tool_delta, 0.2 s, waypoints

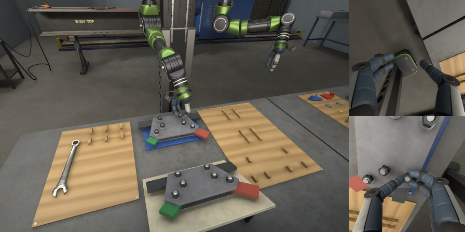R 48 486 604, 1 100 -2, -63 2 78, 7, tips 0 -13 143, 12 13 145, -12 8 143. L 591 373 946, 0 100 1, -30 0 -95, 55, tips 0 37 146, 12 -35 146, -12 -36 146. Base. Camera 537, 2 63 77, 100 -4 0

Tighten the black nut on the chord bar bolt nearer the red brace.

R501500494500501487499t500499500i500501501m500501501 L500500500500500500501i500500500m500500500 B500500500
